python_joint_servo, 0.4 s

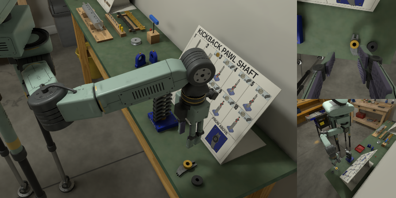R joints 74 103 -79 78 -78 103 -20, 707 -314 133, 0 1 -100, 45 -89 -1, 44. Torso joints 619. Base. Camera 545 -843 761, 7 74 -67, 100 -9 0
arm.servo_j([1.286, 1.805, -1.373, 1.363, -1.366, 1.805, -0.341])
arm.gripper.move(0.044)
torso.move(0.619)
base.move(0.000, 0.000, 0.000)

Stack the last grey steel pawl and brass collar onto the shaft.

arm.servo_j([1.300, 1.709, -1.460, 1.373, -1.455, 1.704, -0.371])
